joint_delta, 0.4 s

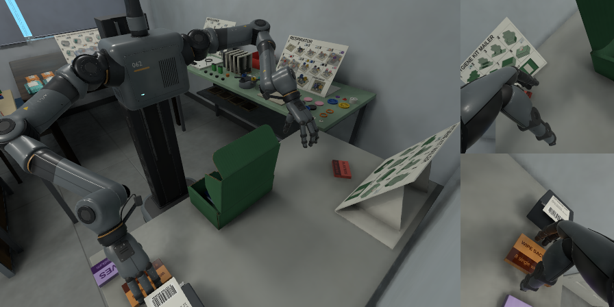R joints 32 71 -52 97 47 -42 43, 631 -360 829, 1 0 -100, 100 4 1, 84, tips 17 -4 124, 28 97 125, 6 97 125, -17 97 121. L joints 48 90 -65 120 51 -42 55, 584 301 932, 4 -1 -100, -99 12 -4, 96, tips 16 13 122, 29 -102 125, 6 -107 125, -18 -107 121. Torso joints 640. Base. Camera 1012 -361 1458, -62 48 -62, 64 77 -4

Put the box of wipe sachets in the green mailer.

R496491497490492507500501t499500500i500500500m500500500r500500500 Lt500500500i501496498m500500500r500500500 B500500500
